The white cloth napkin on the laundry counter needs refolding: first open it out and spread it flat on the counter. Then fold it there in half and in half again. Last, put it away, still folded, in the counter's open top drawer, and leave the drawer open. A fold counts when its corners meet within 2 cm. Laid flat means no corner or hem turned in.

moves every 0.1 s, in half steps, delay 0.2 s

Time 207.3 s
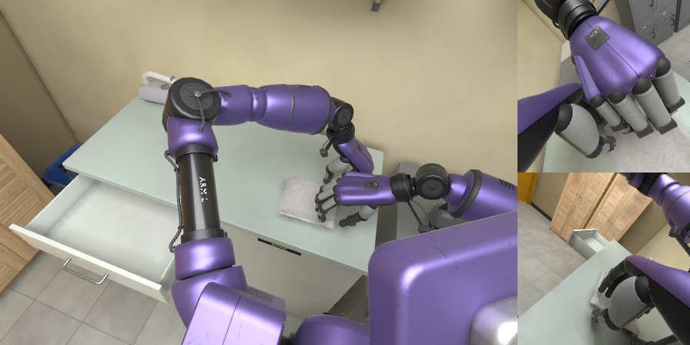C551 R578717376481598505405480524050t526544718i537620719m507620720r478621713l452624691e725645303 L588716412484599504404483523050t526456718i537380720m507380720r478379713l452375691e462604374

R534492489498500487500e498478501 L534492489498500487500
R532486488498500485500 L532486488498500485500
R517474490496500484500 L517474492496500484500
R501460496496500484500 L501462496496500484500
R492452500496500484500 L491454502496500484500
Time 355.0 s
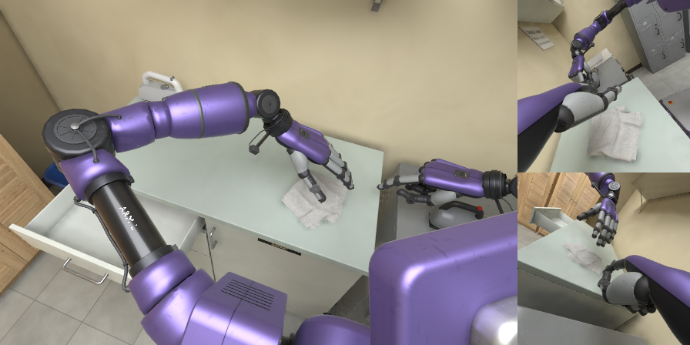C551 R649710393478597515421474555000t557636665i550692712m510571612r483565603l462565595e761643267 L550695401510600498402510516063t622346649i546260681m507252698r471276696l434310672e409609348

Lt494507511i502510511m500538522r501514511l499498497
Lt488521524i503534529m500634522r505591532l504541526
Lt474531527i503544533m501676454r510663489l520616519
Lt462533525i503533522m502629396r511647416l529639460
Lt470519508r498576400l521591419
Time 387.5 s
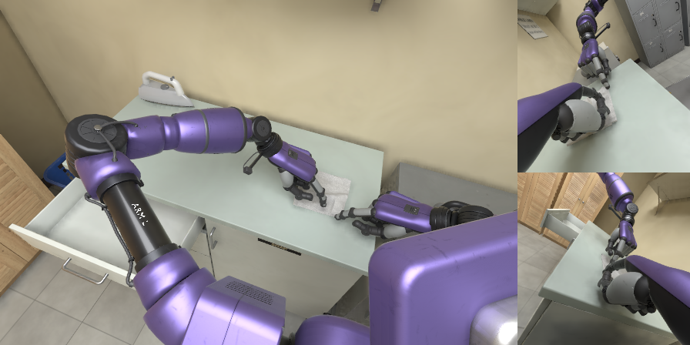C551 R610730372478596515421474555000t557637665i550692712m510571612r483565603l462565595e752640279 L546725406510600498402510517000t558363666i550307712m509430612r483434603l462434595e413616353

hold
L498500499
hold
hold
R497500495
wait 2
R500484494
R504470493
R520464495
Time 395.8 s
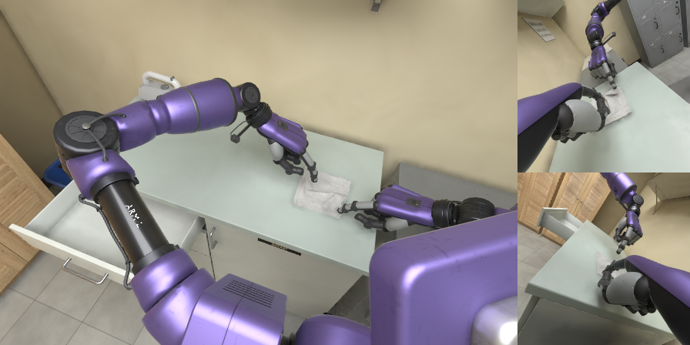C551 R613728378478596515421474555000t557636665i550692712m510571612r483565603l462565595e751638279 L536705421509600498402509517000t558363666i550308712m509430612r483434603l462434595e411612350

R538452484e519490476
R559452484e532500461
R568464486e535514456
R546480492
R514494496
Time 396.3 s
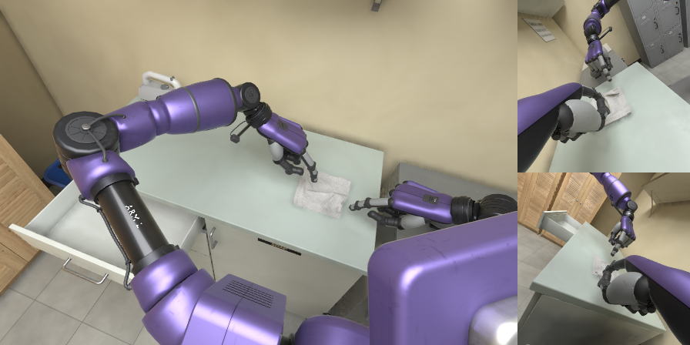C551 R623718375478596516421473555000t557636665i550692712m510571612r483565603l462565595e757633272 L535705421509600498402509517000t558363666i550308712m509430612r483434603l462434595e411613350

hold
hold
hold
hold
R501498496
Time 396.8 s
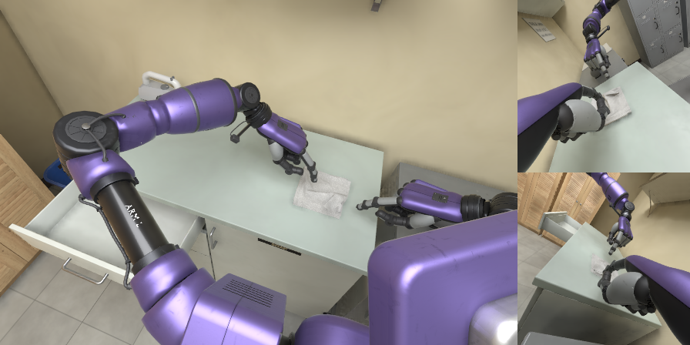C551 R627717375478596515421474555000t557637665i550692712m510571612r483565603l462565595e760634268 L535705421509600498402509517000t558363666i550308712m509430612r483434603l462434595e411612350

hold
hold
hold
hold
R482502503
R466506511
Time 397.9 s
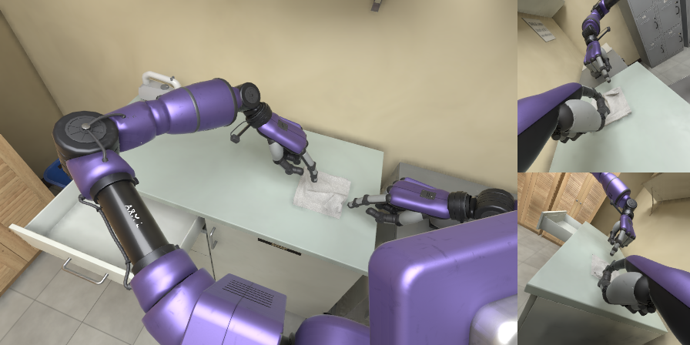C551 R618719378478597513421475555000t557637665i550692712m510571612r483565603l462565595e754634276 L536705421509600498402509517000t558363666i550308712m509430612r483434603l462434595e411613350

R452516515
R467526507
R479528502
R488526497
R493520494
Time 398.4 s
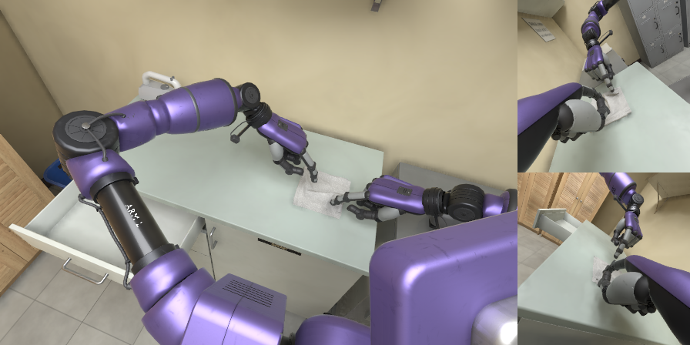C551 R606724384479597513420476555000t557637665i550692712m510571612r483565603l462565595e744634287 L535706421509600498402509517000t558363666i550308712m509430612r483434603l462434595e411612350

R500510494
R505502491e502512499
R507498490
R509498490
R509500492
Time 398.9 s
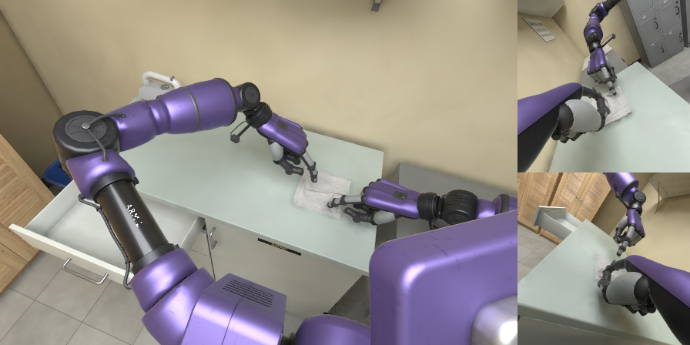C551 R605729384478597515421474555000t557636665i550692712m510571612r483565603l462565595e744637287 L536705421509600498402509517000t558363666i550308712m509430612r483434603l462434595e411612350

R509500492
R509498490
R509498490
R507498490
R507500490
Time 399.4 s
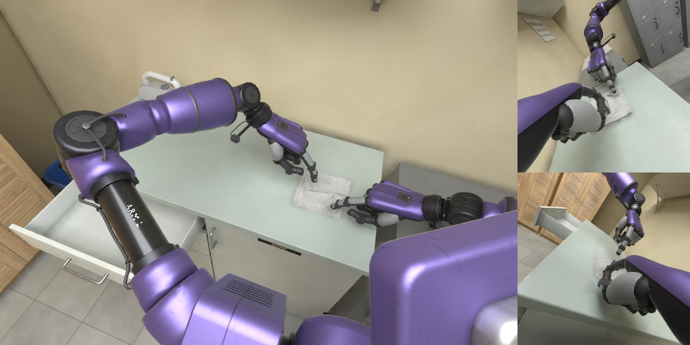C551 R608729382478596515421474555000t557636665i550692712m510571612r483565603l462565595e746637285 L536705421509600498402509517000t558363666i550308712m509430612r483434603l462434595e411612350

R507500490
R509498490
R509498490
R509498492
R504500493
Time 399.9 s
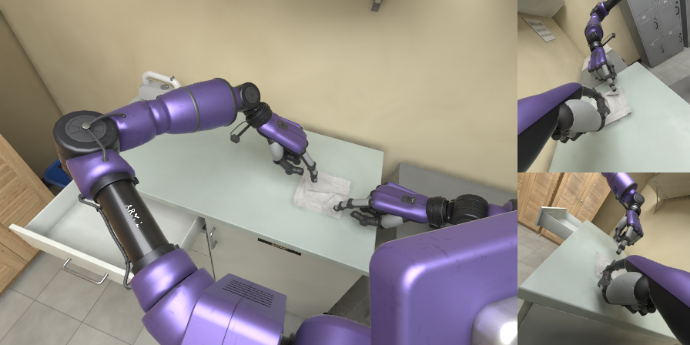C551 R610729380478596515421474555000t557636665i550692712m510571612r483565603l462565595e749638282 L536705421509600498402509517000t558363666i550308712m509430612r483434603l462434595e411612350

hold
hold
hold
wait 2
R497500497
hold
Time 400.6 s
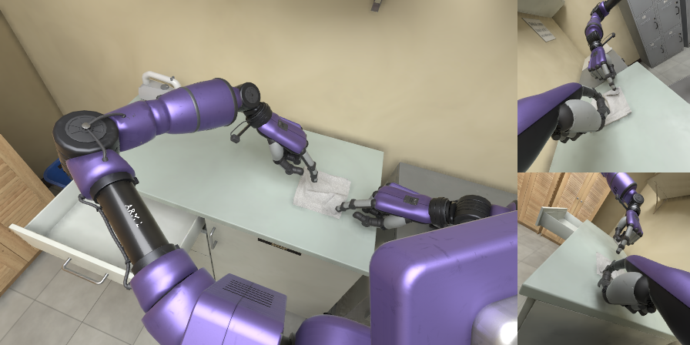C551 R612728380478596515421474555000t557636665i550692712m510571612r483565603l462565595e750638281 L536705421509600498402509517000t558363666i550308712m509430612r483434603l462434595e411612350

hold
hold
R497492495 L502512486
R497486497 L507526477
R495480496e491500510 L509538467
R492478498e491496510 L510542465
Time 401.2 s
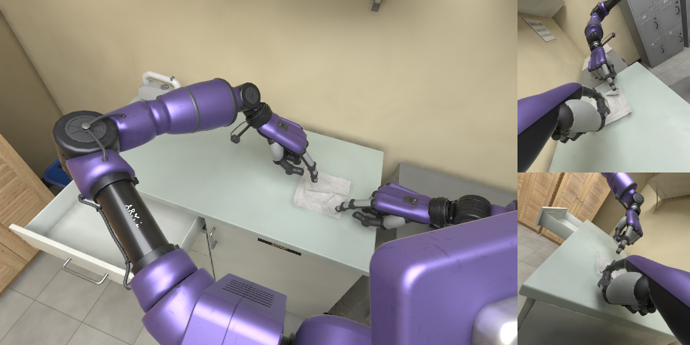C551 R612728380478596515421474555000t557636665i550692712m510571612r483565603l462565595e750638281 L536706420509600498402509517000t558363666i550308712m509430612r483434603l462434595e411612350

R480482503 L509546463
R467490507 L507544467
R467506505 L503542474
R474514505 L501534484
R485518500 L498520491
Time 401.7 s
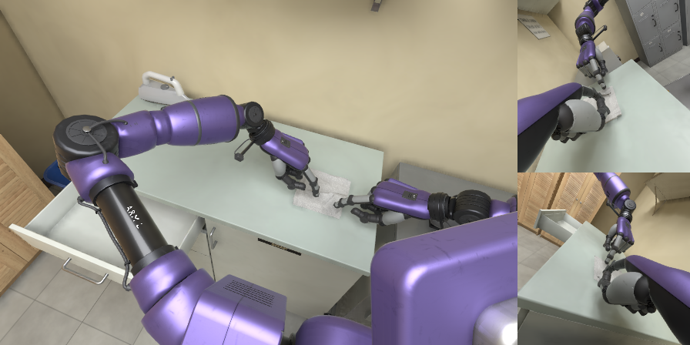C551 R608724381478597514421474555000t557637665i550692712m510571612r483565603l462565595e747634284 L539718412508600498402508517000t558363666i550308712m509430612r483434603l462434595e410615350

R495520496 L499510496
R497514495 L499506498
R499510498 L499506498
L499504498
R499504496
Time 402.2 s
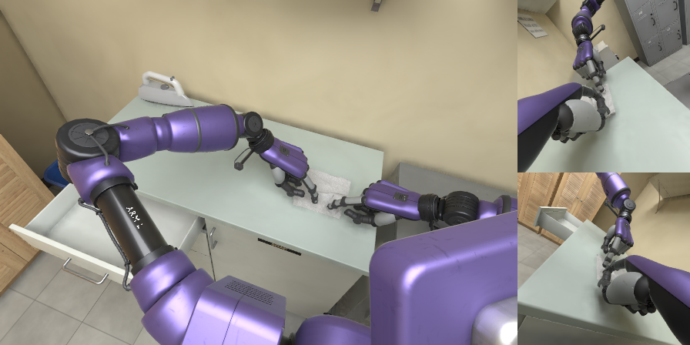C551 R604729382479597514421474555000t557636665i550692712m510571612r483565603l462565595e744637287 L539725410508600498402509517000t558363666i550308712m509430612r483434603l462434595e409618350

R502502492e497508503 L499502498
R505500491
R507498491
R507498491
R507498491 Li501501501
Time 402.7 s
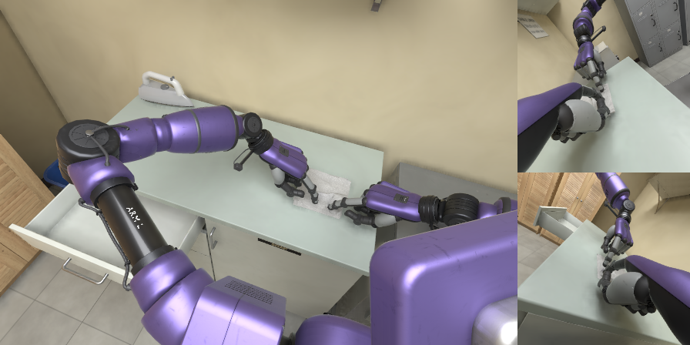C551 R605730382478596515421474555000t557637665i550693712m510571612r483565603l462565595e745637286 L539725410509600498402510517000t558363666i550307712m509430612r483434603l462434595e409618350

R507498491
R506500493
R506500493
R507500491
R507498491 Li499502501
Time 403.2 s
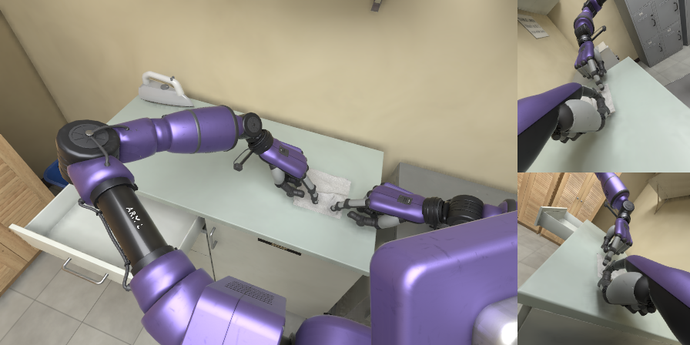C551 R608730381478596515421473555000t557636665i550693712m510571612r483565603l462565595e747638284 L539725410510600498402510517000t558363666i551307712m509430612r483434603l462434595e409618350

hold
hold
hold
R499490496
R499480498
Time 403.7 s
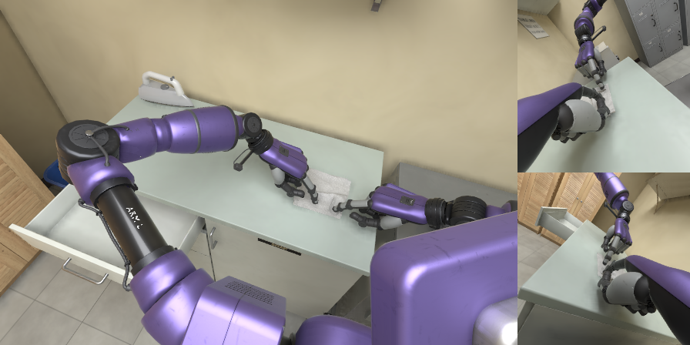C551 R609729380478596515421473555000t557636665i550693712m510571612r483565603l462565595e748638283 L539725410510600498402510517000t558363666i550308713m509430612r483434603l462434595e409618350

R491482504 Li500502500
R483494508
R486508506e482512520
R492514500
R497512495
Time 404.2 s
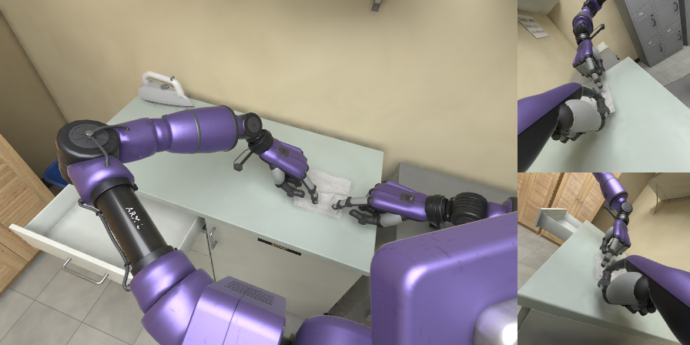C551 R608727381478597515421474555000t557637665i550693712m510571612r483565603l462565595e747637284 L539725410510600498402510517000t558363666i550308712m509430612r483434603l462434595e409618350

R499506496
R502502494
R504500493 Li499502501
R507500491
R509500492
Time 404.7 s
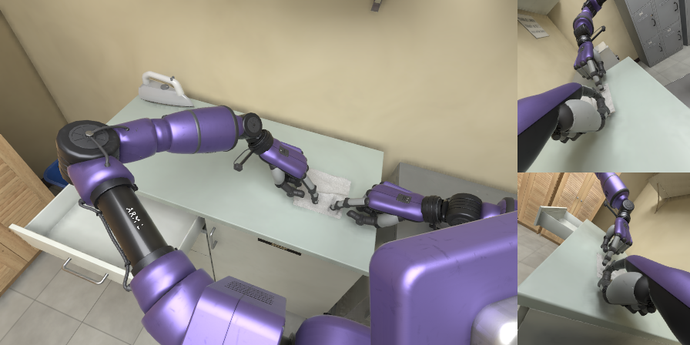C551 R607730382478597514421474555000t557636665i550693712m510571612r483565603l462565595e746637285 L539725410510600498402510517000t558363666i551307712m509430612r483434603l462434595e409619350

R508500494
R508498494 Li500503501
R506498493
R506498493i501499500
R508500494
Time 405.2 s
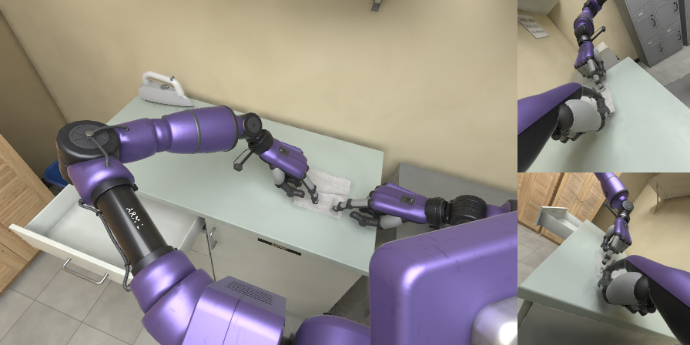C551 R610730381478596515421473555000t557636665i550693712m510571612r483565603l462565595e748638283 L539725410510600498402510517000t558363666i550307712m509430612r483434603l462434595e409619350

R509500492
R507500491
R506498493i499499501
hold
R499498496 Li500502502
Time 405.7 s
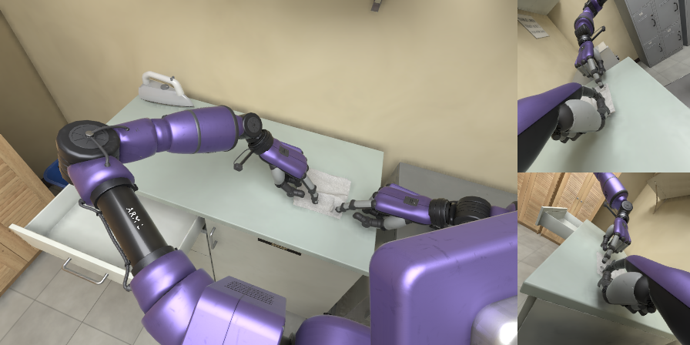C551 R612729380478596515421473555000t557636665i551693712m510571612r483565603l462565595e750638281 L539725410510600498402510517000t558363666i550308712m509430612r483434603l462434595e409619350

R499488496
R504474495e497496503
R519458493e509490490
R538448492e519494478 Li499502500
R559452490e528508466
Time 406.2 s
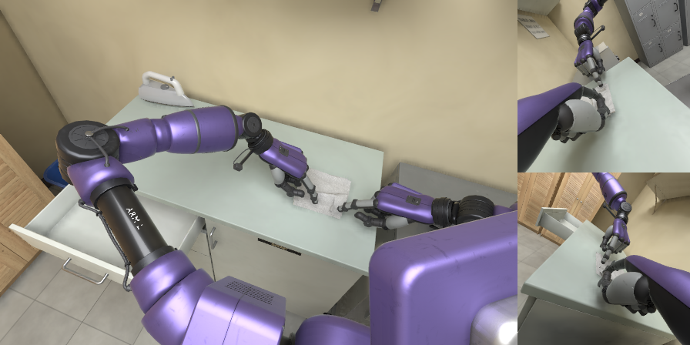C551 R613727379478596515421473555000t557636665i550692713m510571612r483565603l462565595e751636280 L539725410510599498402510517000t558363666i551308713m509430612r483434603l462434595e409619350

R567462490e532516461
R544482492 Li500502500
R514494496
hold
R496500499
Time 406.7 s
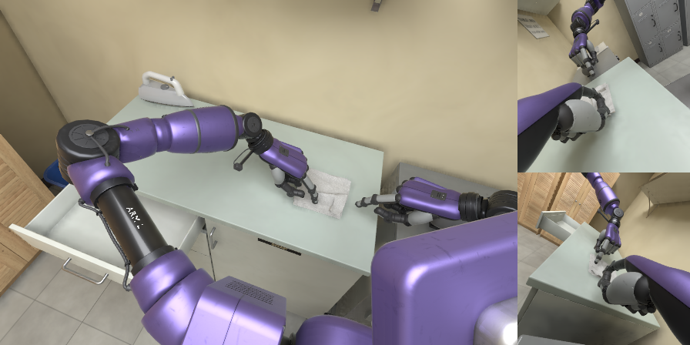C551 R627716377478596516421472555000t557637665i550692713m510571612r483565603l462565595e759633269 L539725410510600498402510517000t558363666i550309713m509430612r483434603l462434595e409618350

R497498497
R483506495
R462514493
R446522493 Li500502501
R442524492
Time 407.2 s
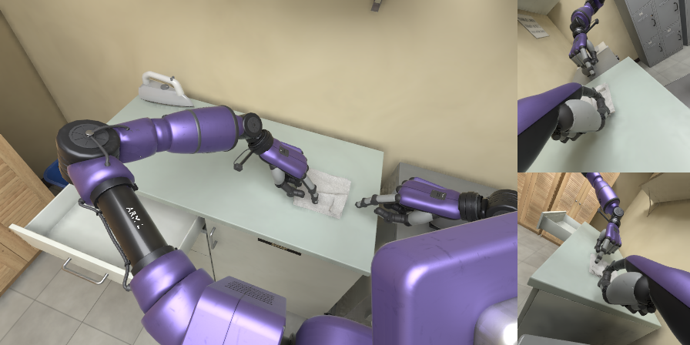C551 R626717377478596515421474555000t557637665i550692713m510571612r483565603l462565595e758633270 L539725410510600498402510517000t558363666i550308712m509430612r483434603l462434595e409618350

R451528490e468516541
R461528491e474520532
R473526492e481526524 Li500502501
R479520494e487526517
R489518495
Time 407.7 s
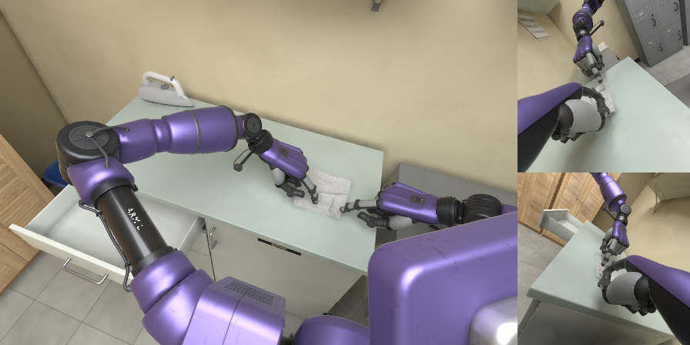C551 R613724376479597514421475555000t557636665i550692713m510571612r483565603l462565595e751633279 L539725410510599498402510517000t558363666i550307712m509430612r483434603l462434595e409619350

R495518495 Li500502501
R499512496
R499506496
R501502496
R503502497
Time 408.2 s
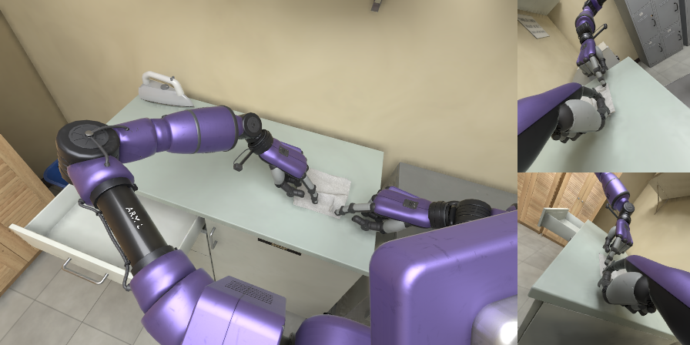C551 R611729376478597514421474555000t557636665i550692713m510571612r483565603l462565595e750636281 L539725410510599498402510517000t558363666i550308712m509430612r483434603l462434595e409619350

R505502497
R505502497i500499500
hold
R501498498 L499498498
R499490498 L499486498
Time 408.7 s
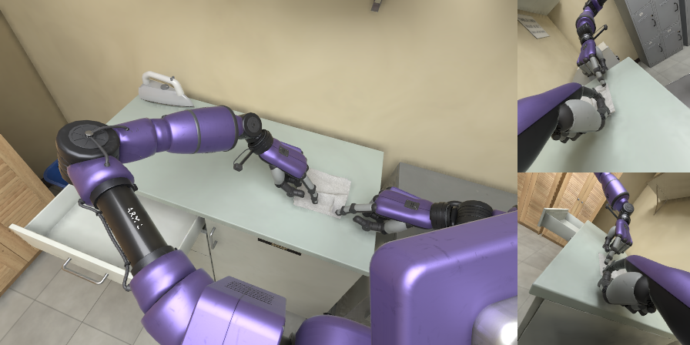C551 R612729376478596515421473555000t557636665i550693712m510571612r483565603l462565595e751637280 L539725410510599498402510517000t558363666i550308713m509430612r483434603l462434595e409619350

R501478496i500498501 L498470499
R512462495 L502442509
R529448494e510486486 L505422520i500499499
R554448493i500501500e523492471 L515414534i500498499
R568456495e532510461 L527418543
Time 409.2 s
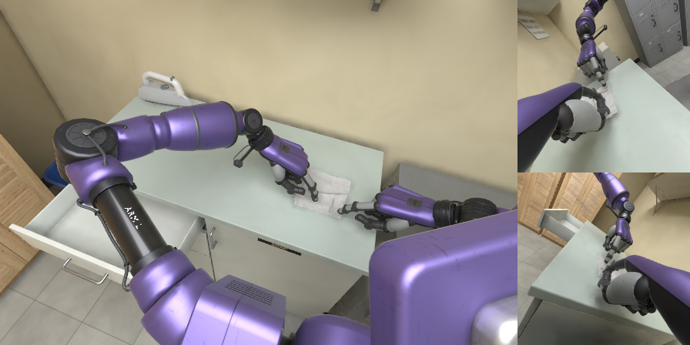C551 R613725376478596515421474555000t557636665i550692713m510571612r483565603l462565595e752635278 L539719411509600499402509517000t558363666i550310713m509430612r483434603l462434595e409616349

R547476495e519520478 L538432542
L543448533
R497502497 L527472516
hold
hold
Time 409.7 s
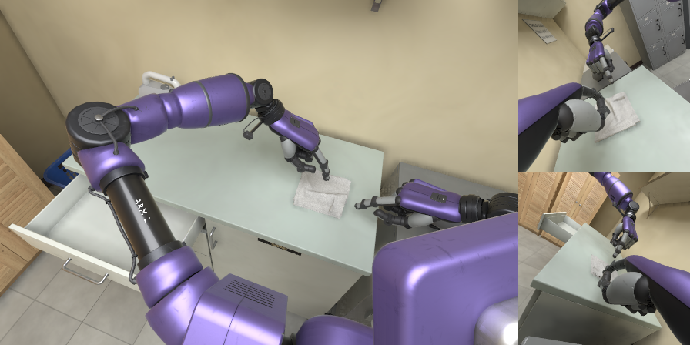C551 R625716375477596515421473555000t557636665i550693713m510571612r483565603l462565595e759632269 L547700421509600497402509517000t558363666i550308712m509430612r483434603l462434595e418608354

hold
hold
hold
R499498498 Lt499503504i499500501m500500501
Lt497526526i496502502m500503521r500501504l501501502
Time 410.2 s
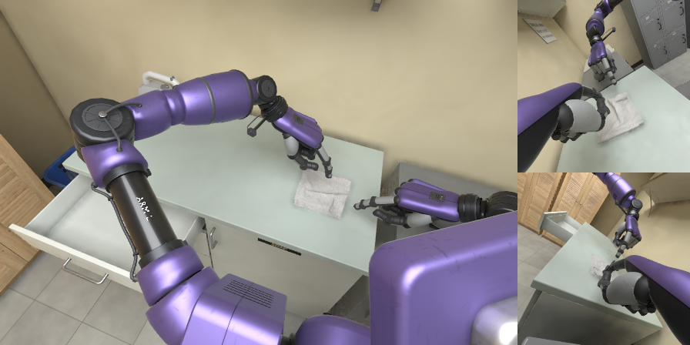C551 R625717375478597515421474555000t557636665i550693713m510571612r483565603l462565595e758631270 L548699421508600498402509517000t558363666i550308712m509430612r483434603l462434595e419607355

Lt488580553i491508505m499483570r499503547l503508524
Lt478621548i489512506m498427598r495456600l500491569
Lt478609523i491510504m497391576r494405600l492433589
Lt481575498i495503501m499412531r497395554l491377551
Lt489537493m500459503l491404511
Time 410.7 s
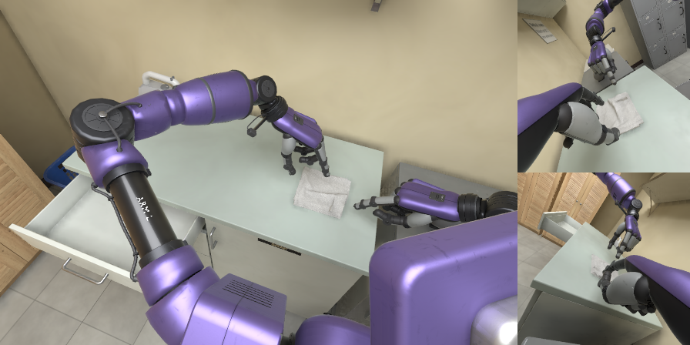C551 R625716375478597515421474555000t557636665i550693713m510571612r483565603l462565595e758631270 L548699421508600498402509517087t541465723i540317718m508386706r480416687l459437651e419607355

Lm500486499r501475498l494457492
Lm500494500r500483498l499490496
Ll499495498
R501496496 Lt500492501i500512501m500510500r500507499l499501501
R505492491 L501498496t500489501i500516501m500512500r500510499l500509505
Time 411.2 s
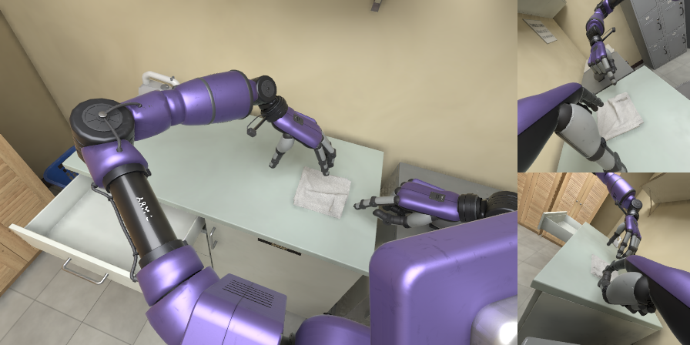C551 R625716375478597515421474555000t557636665i550693713m510571612r483565603l462565595e758631270 L548699421509600498402509517168t526519716i536317718m507317719r478320714l451322682e419607355

R508488486501500498500 L503500497500502500500t500486501i500513500m500512500r500510499l500509505
R509486482499500498500 L505500495501504502500t500487500i500512500m500512500r500511500l501509504
R510486480 L505500497t500487500i500513500m500512500r500513500l501509504
R512484479499500498500 L503500497501502502500t500488500i501513500m500512500r500513500l500505502
R515484477497500497500 L504500495500504500500t500487500i501512500m500512500r499512500l500507503
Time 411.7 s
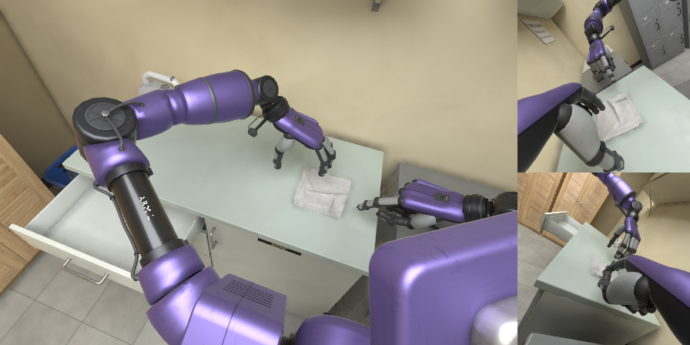C551 R627714373479597515421474555000t557637665i550693713m510571612r483565603l462565595e760630267 L549699421508600499402508519136t526500718i536339719m507335719r479336713l451333687e420607355

R515482477497500497500 L506500493500504500500t500488500i500513500m500512500r499512500l500513502
R515482477497500497500 L505502495501504502500t500489500i500512500m500512500r500512500l500518502
R517480476497500495500 L507502496501504502500t500490500i500512500m500512500r500512500l500513500
R518478474e504496493 L507500496501504502500t500490500i500512500m500512500r500512500l500511500e533506524
R518478474497498497500 L505502495501504502500t500490500i500512500m500512500r500512500l500512500e538502526
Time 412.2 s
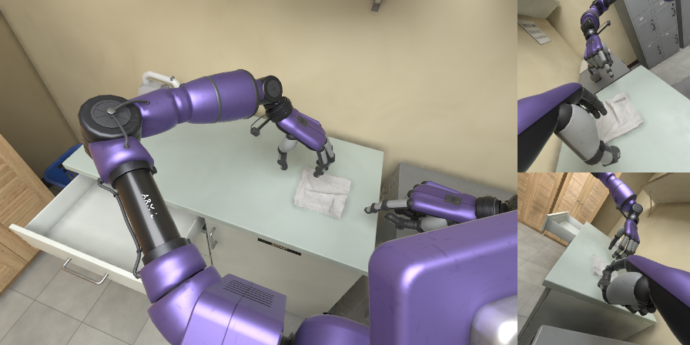C551 R632710367481597514420477556000t557636665i550693713m510571612r483565603l462565595e763628262 L550700421506600499403506522097t526481718i537360719m507355719r478356713l452354691e423607357

R520478474495498496500 L506502493499504502500t500491500i500512500m500512500r500512500l500512500e538502526
R520480473495500496500 L508502494499504502500t500491500i500505500m500512500r500512500l500512500
R518478474497500495500 L507500496502506501500t500490500i500505500m500511500r500505500l500505500
R516478471 L506502493501506502500t500490500i500504500m500505500r500505500l500505500
R518476474495500496500 L506502493501504502500t500499500i500502500m500501500
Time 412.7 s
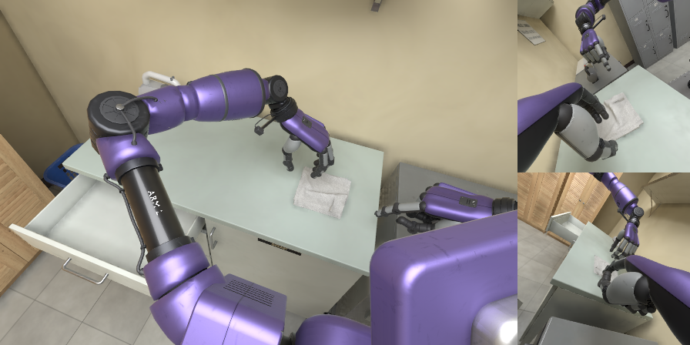C551 R637704360483598512420479556000t557636665i550693713m510571612r483565603l462565595e767624254 L552701420504600499404504526064t526466718i537376719m507375719r478376713l452373691e426605359

R520478474495500496500 L507502496501504502500t500493498i500506499m500503499
R518478474495498495500 L507502496t500500499i500501500m499500500
R518478474 L505502495499504502500t500493499i500503499m500502499
R515476475497500497500e502494494 L505502495t501488498i500505499m500502499
R516476473495500496500 L505502495502504501500t501486498i500506499m500504499
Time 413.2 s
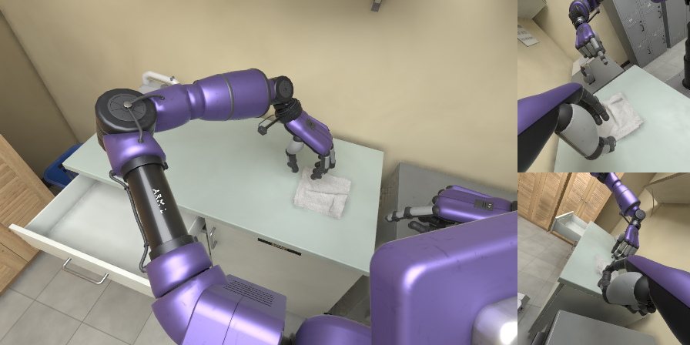C551 R643698353486599510419483556000t557636665i550693713m510571612r483565603l462565595e770622247 L554702419502600499405502530050t526457716i537382719m507380719r478379713l451376691e430605361

R512476472 L504504495t500505502i500497501m500499501
R510474474497500495500 L501506496502502501500t499509502i500494501
R508474471495500495500 L501508496t499509502i500494501
R506472471 L501510498
R504474472495498496500 L499510498500500500500
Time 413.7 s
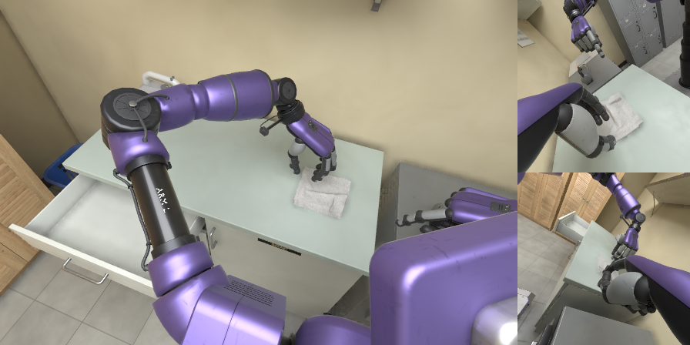C551 R647692346489599509419486557000t557636665i550693713m510571612r483565603l462565595e772619241 L555704419501600500406501533048t526455717i537381719m507380719r478379713l451376691e432605362

R504474472495498495500 L499510498
R502474471 L501510498
R501474473497500497500e495486505 L499512498
R503474474497500497500e495486505 L499510498
R503476476497500497500 L499508498
